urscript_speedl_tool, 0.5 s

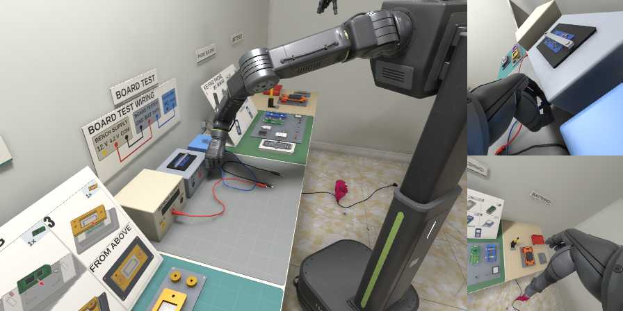R 408 77 1332, 0 100 0, -46 0 89, 81, tips 13 -10 103, 18 89 104, 3 89 105, -11 90 102, -24 88 86. L -81 559 822, 0 100 0, 31 0 95, 2, tips 14 -28 90, 15 -48 92, 5 -38 53, -9 -36 47, -18 -35 43. Base. Camera 596, 0 52 85, 100 1 0

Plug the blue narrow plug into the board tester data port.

speedl(in_tool([-0.001, 0.000, 0.000, 0.00, 0.00, 0.00]), a=5) # right
rq_move(0) # right
set_thumb([0.000, 0.000, 0.000]) # right
set_index([0.000, 0.000, 0.000]) # right
set_middle([0.000, 0.000, 0.000]) # right
set_ring([0.000, 0.000, 0.000]) # right
set_little([0.000, 0.000, 0.000]) # right
speedl(in_tool([0.004, 0.002, 0.000, 0.00, 0.00, 0.00]), a=5) # left
rq_move(255) # left
set_thumb([0.000, 0.000, 0.000]) # left
set_index([0.000, 0.000, 0.000]) # left
set_middle([0.000, 0.000, 0.000]) # left
set_ring([0.000, 0.000, 0.000]) # left
set_little([0.000, 0.000, 0.000]) # left
set_base([0.000, 0.000, 0.000])
